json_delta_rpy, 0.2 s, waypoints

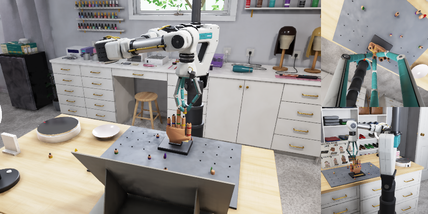R 403 -321 208, 0 0 -100, -70 -71 0, 11, tips 0 -12 198, 11 6 199, -10 6 199. Base. Camera 1186 -799 611, -83 39 -40, 42 91 -1

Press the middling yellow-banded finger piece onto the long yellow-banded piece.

{"arm": {"position": {"x": -0.9, "y": -2.7, "z": -5.8}, "rotation": {"roll": -0.2, "pitch": 0.2, "yaw": 0.0}, "grip": 0.00, "thumb": {"thumb_x": 0.0, "thumb_y": 8.6, "thumb_z": -3.0}, "index": {"index_x": -11.9, "index_y": -7.1, "index_z": -4.5}, "middle": {"middle_x": 12.5, "middle_y": -7.6, "middle_z": -4.9}}, "base": {"forward": 0.0, "left": 0.2, "turn_left": 0.0}}
